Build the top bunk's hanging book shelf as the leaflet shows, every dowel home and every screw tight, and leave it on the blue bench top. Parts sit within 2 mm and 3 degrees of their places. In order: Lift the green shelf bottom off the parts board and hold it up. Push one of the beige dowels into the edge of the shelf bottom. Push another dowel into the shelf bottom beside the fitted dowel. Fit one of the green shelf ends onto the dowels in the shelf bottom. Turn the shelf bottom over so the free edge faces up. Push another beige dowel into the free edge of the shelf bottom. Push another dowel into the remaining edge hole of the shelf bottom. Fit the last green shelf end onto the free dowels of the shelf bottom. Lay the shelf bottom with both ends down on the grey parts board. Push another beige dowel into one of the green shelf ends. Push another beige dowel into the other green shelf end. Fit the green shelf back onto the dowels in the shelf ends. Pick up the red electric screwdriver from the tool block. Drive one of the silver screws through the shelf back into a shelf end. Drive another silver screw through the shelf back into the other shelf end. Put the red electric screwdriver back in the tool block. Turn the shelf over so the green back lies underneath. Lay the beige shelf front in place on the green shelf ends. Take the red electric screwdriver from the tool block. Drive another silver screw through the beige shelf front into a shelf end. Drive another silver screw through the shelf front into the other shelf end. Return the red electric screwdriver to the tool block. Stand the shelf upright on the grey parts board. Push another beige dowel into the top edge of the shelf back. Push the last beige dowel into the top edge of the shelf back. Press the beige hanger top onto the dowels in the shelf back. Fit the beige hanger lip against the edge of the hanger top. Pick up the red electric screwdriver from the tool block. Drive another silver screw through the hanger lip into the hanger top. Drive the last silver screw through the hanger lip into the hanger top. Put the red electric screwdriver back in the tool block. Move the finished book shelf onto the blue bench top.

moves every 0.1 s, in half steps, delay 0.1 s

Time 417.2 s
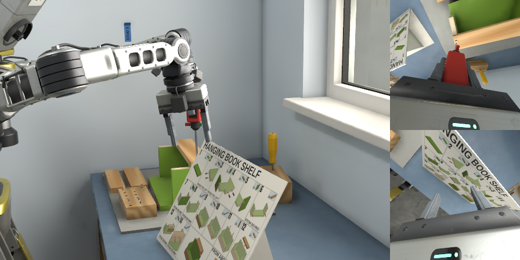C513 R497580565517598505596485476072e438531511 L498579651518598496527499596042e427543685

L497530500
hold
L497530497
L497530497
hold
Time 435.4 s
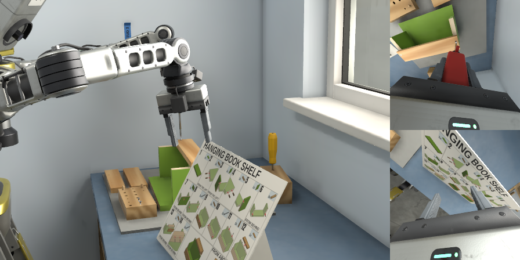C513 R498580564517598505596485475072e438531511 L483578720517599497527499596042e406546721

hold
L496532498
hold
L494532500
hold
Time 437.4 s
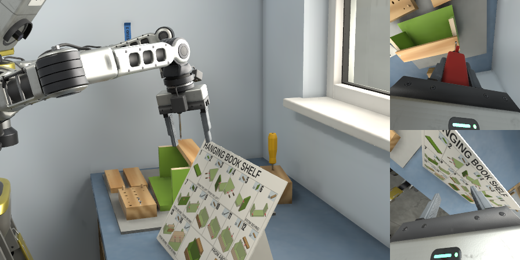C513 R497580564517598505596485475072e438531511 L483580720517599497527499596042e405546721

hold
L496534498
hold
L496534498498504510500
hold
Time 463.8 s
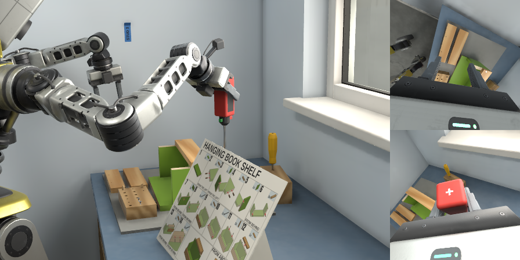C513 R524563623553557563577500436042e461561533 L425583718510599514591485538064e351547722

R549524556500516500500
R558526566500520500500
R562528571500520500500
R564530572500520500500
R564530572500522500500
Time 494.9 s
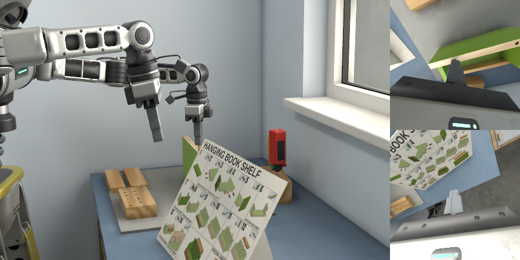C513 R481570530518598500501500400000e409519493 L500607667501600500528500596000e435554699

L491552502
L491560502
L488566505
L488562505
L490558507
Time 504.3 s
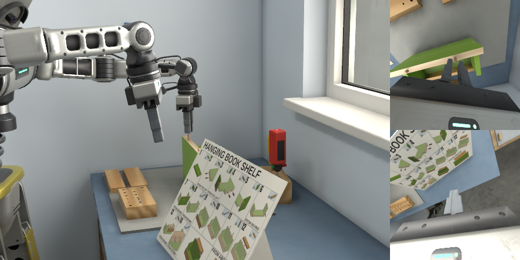C513 R481570530518598500501500400000e409519493 L492605704500600500528500596014e422552718

L500500500500500500486
hold
hold
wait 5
L500502500
L499512501
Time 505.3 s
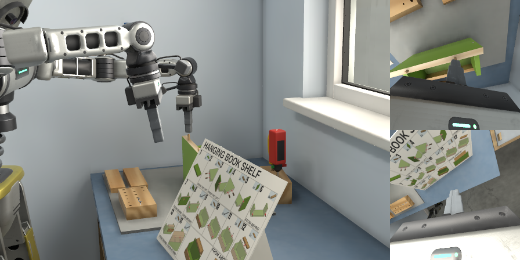C513 R481570530518598500501500400000e409519493 L492605704500600500528500596000e422552718

L497522500
L494526500
L494532500
L493542501
L490550501
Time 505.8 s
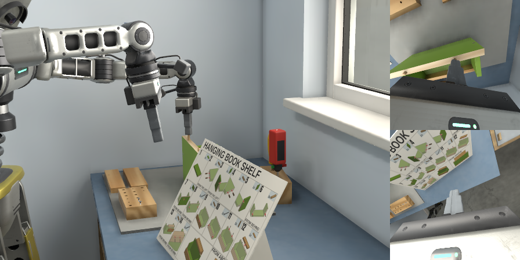C513 R481570530518598500501500400000e409519493 L492608704502600500528499596000e421553719

L487556501
L487562501500500506500
hold
hold
L494542505
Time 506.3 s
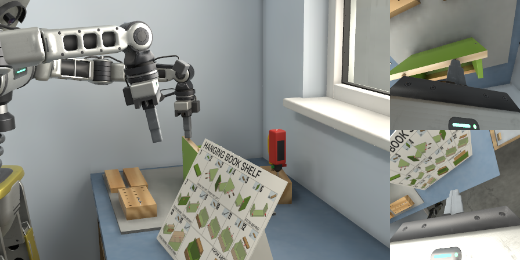C513 R480570529518598500501500400000e409519493 L491610703504600500527499596000e420554719

L500530506
L504518504
L508508503
hold
L504506502
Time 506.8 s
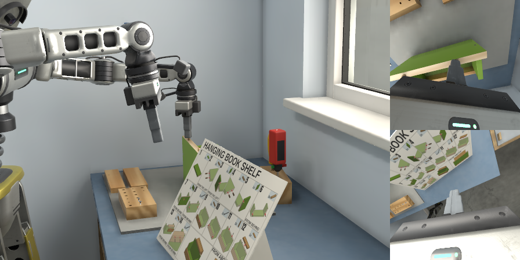C513 R481570530518598500501500400000e409519493 L492610704500600500527500596000e422554718

hold
hold
L494484500501502501500
L485464498503506503540
L456468497507520505540
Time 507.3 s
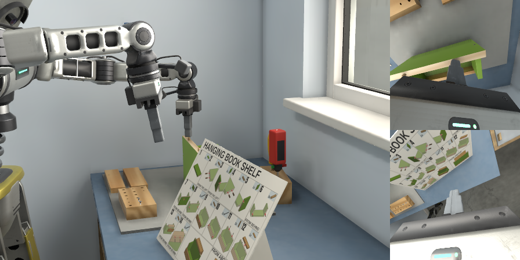C513 R481570530518598500501500400000e409519493 L491606704499600501529499596000e421553719

L422492495512532508540
L403506495518540511540e447494543
L397510494521544514529e449490539
L396516493521546514500e453492532
L398528493521548516500
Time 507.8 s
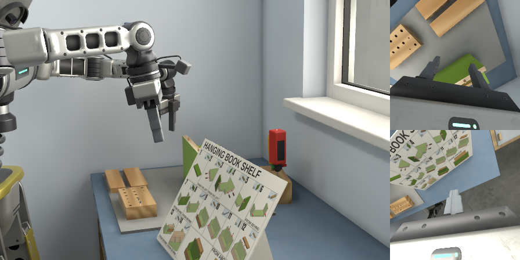C513 R481570530518598500501500400000e409519493 L466607702494598519562489578069e408551729

L412550496522552521500
L431572499522552524500
L455588501520550525500
L472594502517544525500
L483588502515536522500
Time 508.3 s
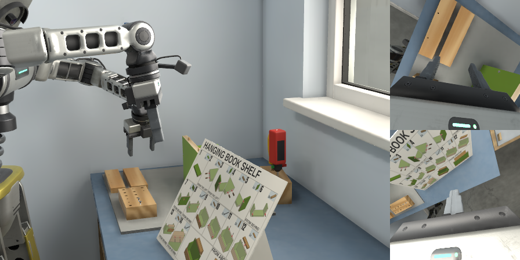C513 R481570530518598500501500400000e409519493 L450626702488590541592494540069e407557728

L489578502512530516500
L493564501508518509500
L497550500503508503500
L500528500
L501510499
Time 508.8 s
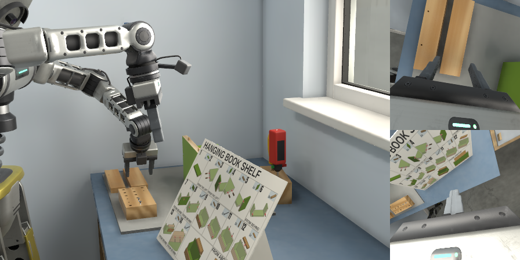C513 R481570530518598500501500400000e409519493 L448641702487587548597500525069e410564723

hold
hold
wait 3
L495504515
L489510532
L486514540e482488516
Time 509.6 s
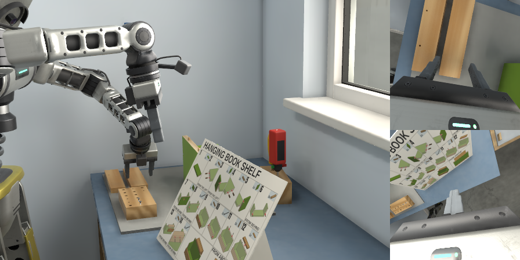C513 R481570530518598500501500400000e409519493 L447643705487587548597500526069e408564725

L488516541
L490518536
L489522532501500501500
L492526518
L497528506
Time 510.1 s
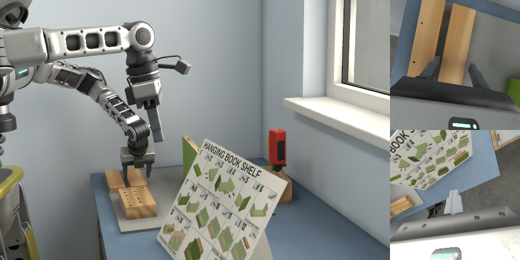C513 R481570530518598500501500400000e409519493 L444648714487586549597500526069e405563727

L500518500
L500506500500500500460
L500500500500500500460
L499500499499500499460
L499500499499500499490
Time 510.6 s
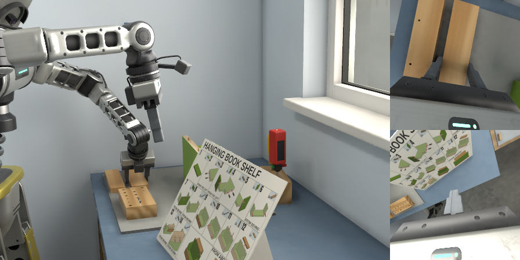C513 R481570530518598500501500400000e409519493 L444650714487586549597500526057e405564727

L499500499500500500490
L500500500500500500490
L500500500
hold
L500496500
L500472500
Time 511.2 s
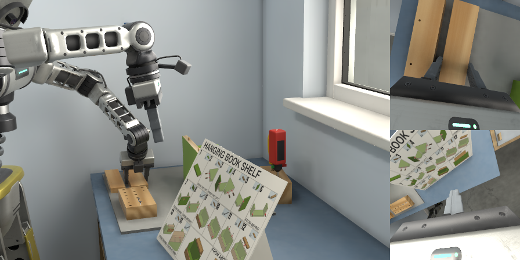C513 R481570530518598500501500400000e409519493 L444650714487586549597500525057e405564727

L501446499499496499500
L499434490497486497500
L497432479496474493500
L496434466492460486500
L496436457488446481500
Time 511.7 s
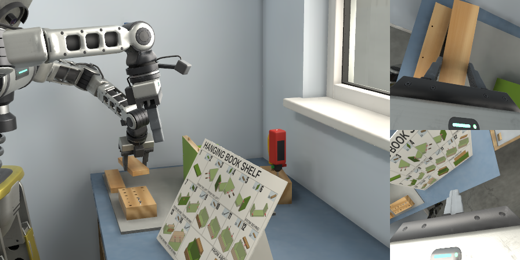C513 R481570530518598500501500400000e409519493 L444634710485589543590495543057e402558731

L496434449487438480500
L497432446488434478500
L498430445487434477500e495474507
L498430445487432477500e493472510
L498428445487432477500e491478508
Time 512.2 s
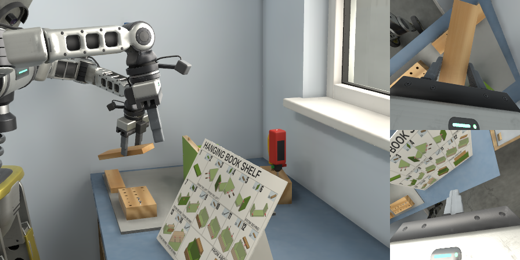C513 R481570530518598500501500400000e409519493 L443615695486597521547488587057e400552733

L501430445485432478500
L511436447484430480500
L523446449485430484500
L540462452485430489500
L558476457480430494500
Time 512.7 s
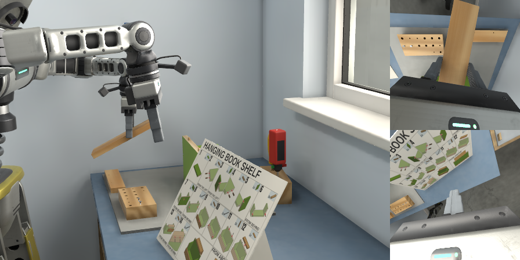C513 R481570530518598500501500400000e409519493 L448600681495600502483497598057e401550733

L571490462479430498500
L579496465479430501500
L582500465477430502500
L582500471477430502500
L576500488477432505500
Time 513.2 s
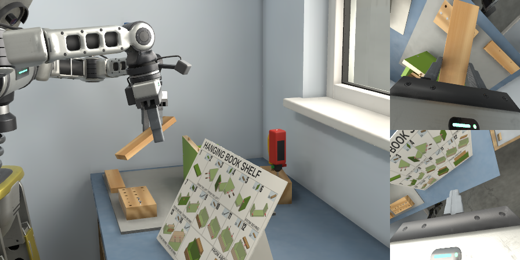C513 R481570530518598500501500400000e409519493 L468598672500598480426514566057e411554726

L569502510477432508500
L561504534477434513500e503502497
L552504553475434517500e497498503
L544504563474438519500
L538506562475442517500
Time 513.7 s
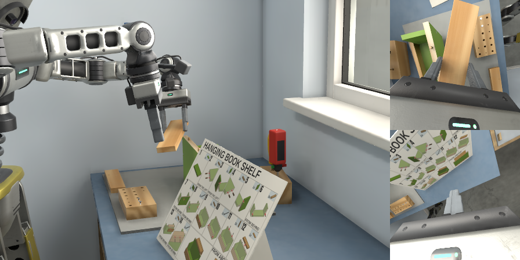C513 R481570530518598500501500400000e409519493 L484599681506591460401510507057e412555725

L533504554480452513500
L527506541485464511500
L516520523493478507500
L507530510497490503500
L501522504
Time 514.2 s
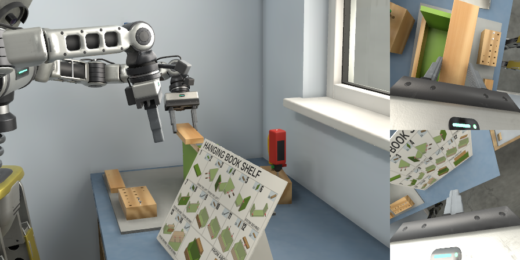C513 R481570530518598500501500400000e409519493 L490604690511587452403500477057e412557725

hold
L500500500500500500500
hold
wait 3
L500508500496502498500
L500518500
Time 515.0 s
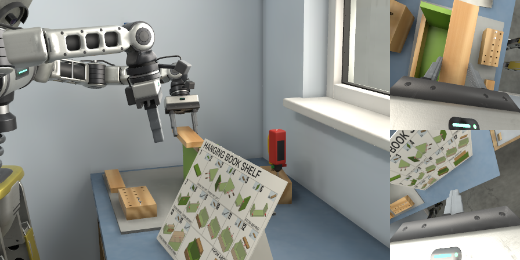C513 R481570530518598500501500400000e409519493 L490605690511586451403500478057e412558725

L500520500
L501512499499502499500
L500510500
L499512499
L497520500
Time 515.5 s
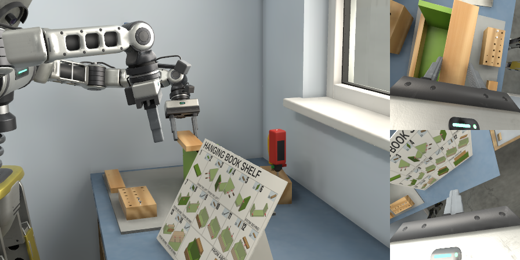C513 R481570530518598500501500400000e409519493 L490608690512586450402501479057e412559724

L496528501
L494536500
L493542501
L492544500
L493540501
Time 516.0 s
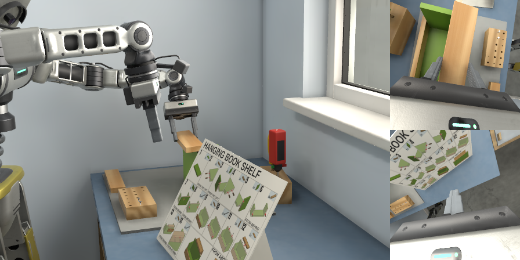C513 R480570530518598500501500400000e409519493 L490609690516585449403505478057e411560725

L496528501
L500514500
L500512500
hold
hold
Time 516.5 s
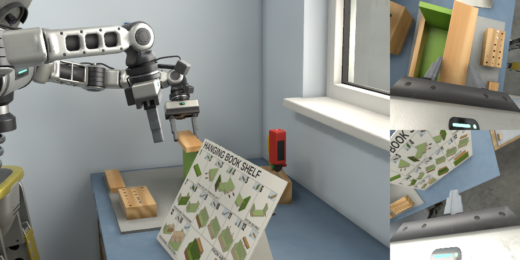C513 R481570530518598500501500400000e409519493 L490608690513585449402502479057e412560724

hold
hold
L499502501
L499494501
L499494501
L500498503
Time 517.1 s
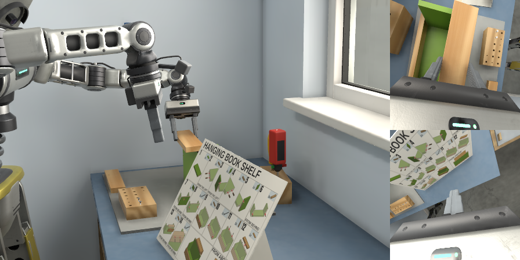C513 R481570530518598500501500400000e409519493 L490608691511586450402500479057e412560724

L500504503
L499510501
L497516500
L496520501
L496526501
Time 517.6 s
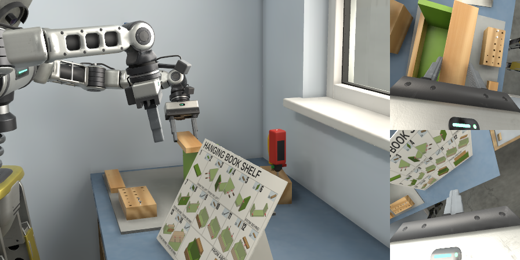C513 R481570530518598500501500400000e409519493 L490609691512585449402501478057e412560724

L493532501
L493532501
L494528503
L499516501
L500502500
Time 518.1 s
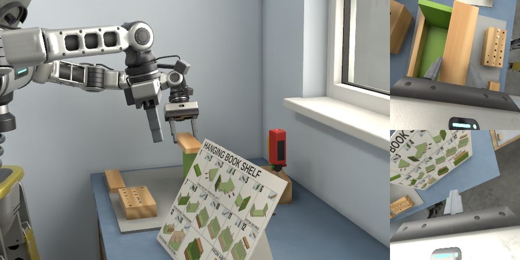C513 R481570530518598500501500400000e409519493 L490610691513585448402501478057e411561724

L500500500
hold
hold
hold
L500500500501500501521e501490501
L500500500499500499500
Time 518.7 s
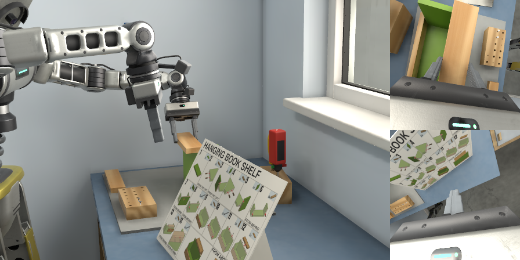C513 R481570530518598500501500400000e409519493 L490610691512585449402500478060e412560724

hold
L500498500500500500500
hold
L501498499
L500488500
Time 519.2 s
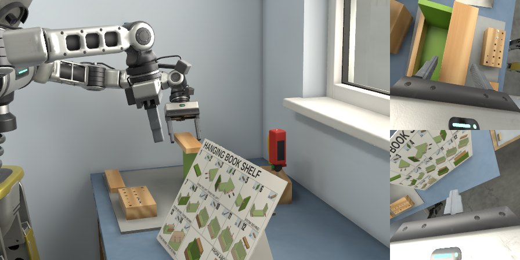C513 R481570530518598500501500400000e409519493 L490610691512585448402501478078e412560724

L500476500
L500470500
L500472500
L499484501
hold
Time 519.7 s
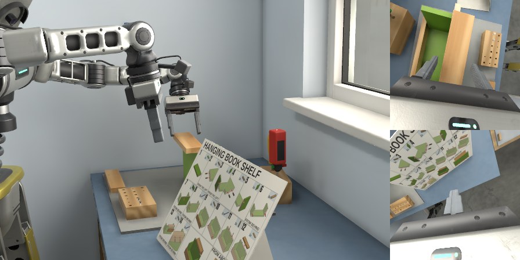C513 R481570530518598500501500400000e409519493 L490603691512585448402501478078e412558725

L500500500
L500500500500500500460
L500500500500500500460
L500500500500500500460
L500500500500500500461
